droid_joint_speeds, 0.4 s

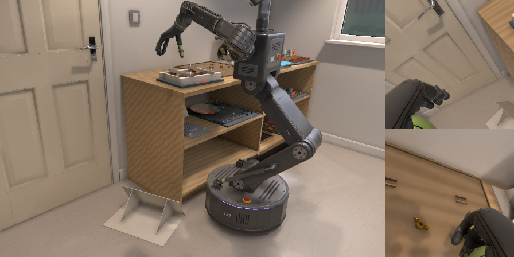R joints 99 76 -98 95 63 -70 63, 509 -493 900, 1 5 -100, 78 -62 -3, 19, tips 17 23 106, 17 70 107, 7 44 74, -10 40 66, -21 39 59. L joints 67 121 -38 125 110 -72 14, 282 431 1057, 0 0 -100, -100 0 0, 96, tips 15 12 123, 21 -106 124, 4 -106 125, -13 -107 122, -28 -104 102. Torso joints 324. Base. Camera -586 1580 1254, 50 -78 -37, -83 -55 3

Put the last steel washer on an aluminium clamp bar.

[-0.15, 0.11, 0.07, -0.60, 0.17, 0.35, -0.65, 0.81, 0.000, 0.000, 0.000, 0.000, 0.000, 0.000, 0.000, 0.000, 0.000, 0.000, 0.000, 0.000, 0.000, 0.000, 0.000, 0.00, 0.00, 0.00, 0.00, 0.00, 0.00, 0.00, 0.00, 0.000, 0.000, 0.000, 0.000, 0.000, 0.000, 0.000, 0.000, 0.000, 0.000, 0.000, 0.000, 0.000, 0.000, 0.000, 0.000, 0.000, 0.000, 0.000]
